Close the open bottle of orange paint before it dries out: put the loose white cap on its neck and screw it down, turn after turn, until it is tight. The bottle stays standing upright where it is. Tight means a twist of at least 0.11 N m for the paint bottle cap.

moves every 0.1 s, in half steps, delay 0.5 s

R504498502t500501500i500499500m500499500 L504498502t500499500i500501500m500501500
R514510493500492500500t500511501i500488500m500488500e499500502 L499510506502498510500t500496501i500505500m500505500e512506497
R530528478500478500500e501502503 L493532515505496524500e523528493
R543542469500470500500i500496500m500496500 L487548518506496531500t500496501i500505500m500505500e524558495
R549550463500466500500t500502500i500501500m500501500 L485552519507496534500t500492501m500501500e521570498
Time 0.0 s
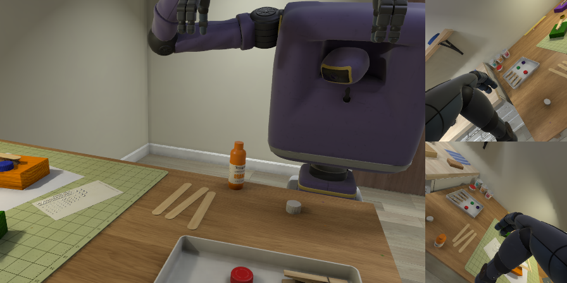C518 R490496429499600501471501404083t517489604i526592607m507592607e465502497 L572495393502600499530500595083t517511604i526408607m507408607e644484395

R552550462500464500500t500509501i500494500m500497500 L485550519506494536500t500486502i500507501m500503501
R552550462500464500500t500501501i500500499m500501500 L487550520506494536500t499500500i500501500m500501500
R552546462498464499500t500508501i500495500m500498500 L484550521506496536500t500504500
R553546460498464499500t500497500i500499500m500499500 L484552521507496534500
R553550460500464500500t500497499 L485552519507494534500
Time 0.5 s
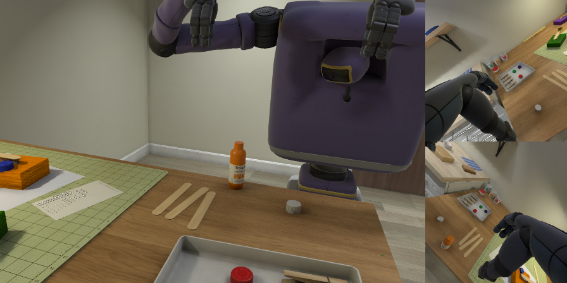C518 R498504423499600502490502400068t517500605i526583607m507583607e466504495 L568504397481598503527502596076t517505606i526414607m507414607e649494394

R553552460499464502500 L487552520506494536500
R551552464497464501500 L487552520506494536500e529570524
R550550466498464499500 L487554518507494534500
R550550466500464500500 L486554518506494536500
R550550466500464500500 L483552519504496535500
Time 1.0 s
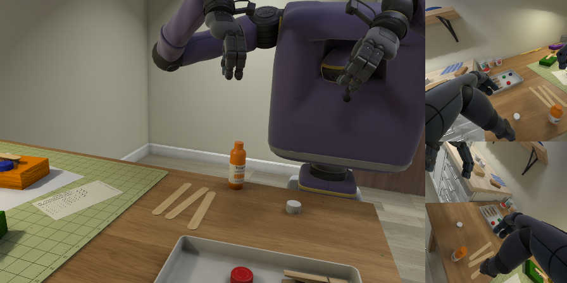C518 R512518412499600501524502403061t517503606i526580607m507580607e471514486 L563519402451587507521504598074t517505606i526415607m507415607e654513397

R549548463500464500500 L482552520504496535500
R549546463500464500500 L481554518506494536500e521566551
R543542467498464499500 L484556517507494534500e519564555
R534538474498464499500 L485556519507494534500e516564562
R533544475500468500500 L483556523506494536500e512564571
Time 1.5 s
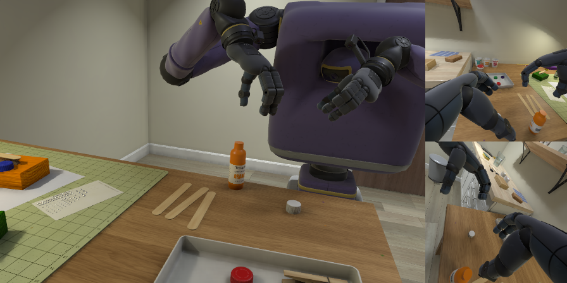C518 R524531403498600501552501415063t517501605i526580607m507580607e476521479 L558531406428569508515504599074t517505606i526415607m507415607e660529403

R539556471500476500500 L482556525506494536500e506560579
R540566470500482500500 L482554525506494536500e499558585
R533562471499484502500 L480550524506496536500e490556596
R522544479497488501500 L485538519504496526500e487542584
R510516493498494499500 L493516510e492518542
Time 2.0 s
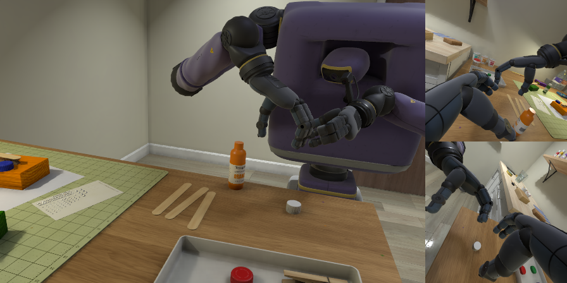C518 R535544393499600500577501437063t517501605i526580607m507580607e485526469 L552546411410542507509502600074t517504606i526415607m507415607e665547418

hold
hold
hold
hold
L502496501
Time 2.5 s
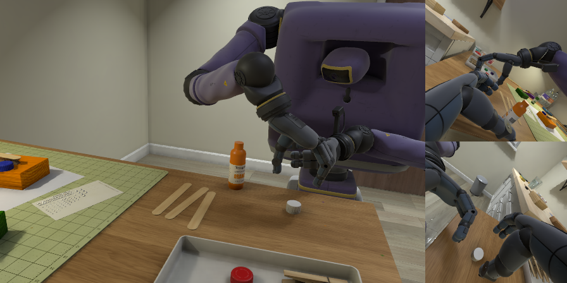C518 R543558386498600500586501449063t517501605i526580607m507580607e494531462 L547558416401516504504499600074t517504606i526415607m507415607e665562440

R501494503 L504494502
hold
L501496503
R502496501
hold
R501502503t500506500i500495500m500495500
R502528505
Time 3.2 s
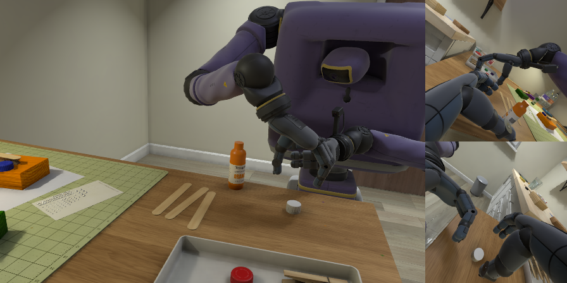C518 R542558387499600500586501449063t517501605i526580607m507580607e494531462 L547558416401516504504499600074t517504606i526415607m507415607e665562442

R502554505i500495500m500495500
R503562503t500505501m500499500
R504554502t501514500i500491499m500495500
R504542502t500504500i500497500m500498500
R503530503t500496500i500501500m500501500
R503516503i500503500m500503500
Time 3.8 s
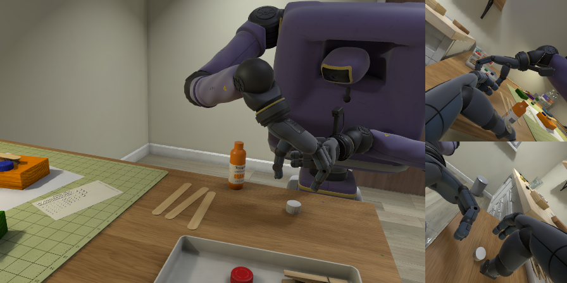C518 R543564387499600500586501449054t517506605i526575607m507575607e495533464 L547558416401516504504499600074t517504606i526415607m507415607e664562442

Rt500495500
hold
hold
R507498503t500504500i500495500m500495500
R512498503
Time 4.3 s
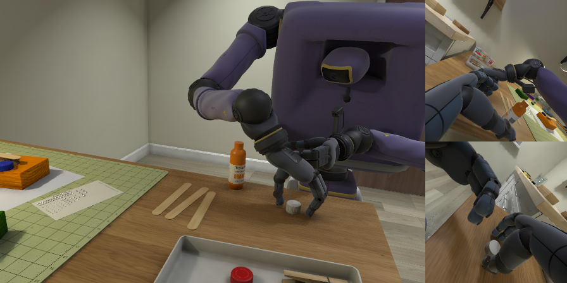C518 R543575387499600500586501449049t517509606i526573607m507573607e497537465 L547558416401516504504499600074t517504606i526415607m507415607e664562442

Ri500495500m500495500
R505498502t500504500i500495500m500495500
Ri500495500m500495500
Rt500504500i500495500m500495500
Rt500504500i500495500m500495500
Rt500504500i500495500m500495500
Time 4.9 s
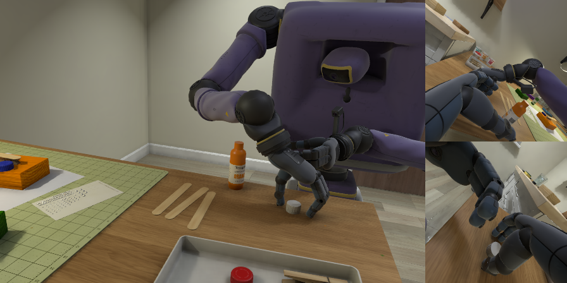C518 R544575387499600500586501449045t517509606i526570607m507570607e498537465 L547558416401516504504499600074t517504606i526415607m507415607e664562442

Rt500505500i500495500m500495500
Rt500505500i500495500m500495500
Rt500506500i500495500m500495500
Rt500506500i500495500m500495500
Rt500507500i500495500m500495500
